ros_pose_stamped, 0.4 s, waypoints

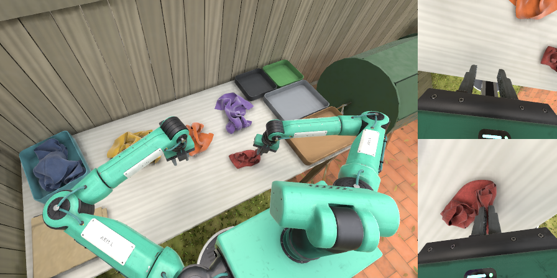R 453 -268 79, 7 7 -100, -66 -75 -10, 5. L 492 131 265, 0 0 -100, 0 -100 0, 40. Base. Camera 87 221 1067, 47 -25 -85, -44 -90 2
right_pose: {position: {x: 0.4532, y: -0.2682, z: 0.0785}, orientation: {x: -0.935, y: 0.352, z: -0.018, w: 0.047}}
right_gripper: {position: 0.0052}
left_pose: {position: {x: 0.4919, y: 0.1306, z: 0.2652}, orientation: {x: 1.000, y: 0.002, z: 0.000, w: 0.001}}
left_gripper: {position: 0.0396}
base: {forward: 0.0000, left: 0.0000, turn_left: 0.000}

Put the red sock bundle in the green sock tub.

right_pose: {position: {x: 0.4695, y: -0.2344, z: 0.0849}, orientation: {x: -0.969, y: 0.243, z: 0.007, w: -0.036}}
right_gripper: {position: 0.0041}
left_pose: {position: {x: 0.4917, y: 0.1309, z: 0.2651}, orientation: {x: 1.000, y: 0.002, z: 0.000, w: 0.001}}
base: {forward: -0.0002, left: -0.0004, turn_left: 0.000}
